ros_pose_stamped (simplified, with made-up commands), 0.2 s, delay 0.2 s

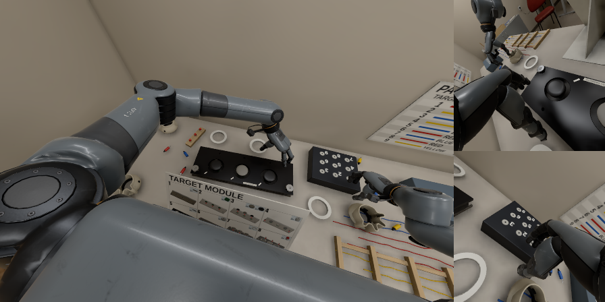R 451 -399 106, 0 1 -100, 100 2 0, 52, tips 17 12 124, 27 81 124, 6 81 125, -13 40 67. L 507 -76 109, 0 0 -100, 35 94 0, 96, tips 17 13 122, 29 -106 123, 6 -107 125, -13 -40 67. Base. Head 17 57. Camera 117 21 684, 52 16 -84, 29 -96 0
right_pose: {position: {x: 0.4510, y: -0.3992, z: 0.1063}, orientation: {x: -0.699, y: -0.716, z: -0.002, w: 0.003}}
right_gripper: {position: 0.0520}
right_thumb: {thumb_x: 0.0171, thumb_y: 0.0125, thumb_z: 0.1237}
right_index: {index_x: 0.0267, index_y: 0.0809, index_z: 0.1244}
right_middle: {middle_x: 0.0056, middle_y: 0.0812, middle_z: 0.1246}
right_ring: {ring_x: -0.0131, ring_y: 0.0403, ring_z: 0.0672}
left_pose: {position: {x: 0.5068, y: -0.0758, z: 0.1093}, orientation: {x: 0.178, y: 0.984, z: 0.002, w: 0.001}}
left_gripper: {position: 0.0960}
left_thumb: {thumb_x: 0.0168, thumb_y: 0.0133, thumb_z: 0.1216}
left_index: {index_x: 0.0291, index_y: -0.1065, index_z: 0.1233}
left_middle: {middle_x: 0.0056, middle_y: -0.1068, middle_z: 0.1246}
left_ring: {ring_x: -0.0131, ring_y: -0.0399, ring_z: 0.0666}
base: {forward: 0.0000, left: 0.0000, turn_left: 0.000}
head: {pan: 0.299, tilt: 1.000}

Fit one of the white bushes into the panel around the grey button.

right_pose: {position: {x: 0.4509, y: -0.3993, z: 0.1062}, orientation: {x: -0.699, y: -0.716, z: -0.002, w: 0.002}}
right_gripper: {position: 0.0515}
right_thumb: {thumb_x: 0.0172, thumb_y: 0.0126, thumb_z: 0.1237}
right_index: {index_x: 0.0266, index_y: 0.0806, index_z: 0.1241}
right_middle: {middle_x: 0.0056, middle_y: 0.0813, middle_z: 0.1246}
right_ring: {ring_x: -0.0131, ring_y: 0.0403, ring_z: 0.0675}
left_pose: {position: {x: 0.5519, y: -0.0384, z: 0.1002}, orientation: {x: 0.059, y: 0.998, z: 0.003, w: 0.000}}
left_gripper: {position: 0.0955}
left_thumb: {thumb_x: 0.0169, thumb_y: 0.0127, thumb_z: 0.1218}
left_index: {index_x: 0.0294, index_y: -0.1066, index_z: 0.1234}
left_middle: {middle_x: 0.0056, middle_y: -0.1069, middle_z: 0.1246}
left_ring: {ring_x: -0.0133, ring_y: -0.0402, ring_z: 0.0659}
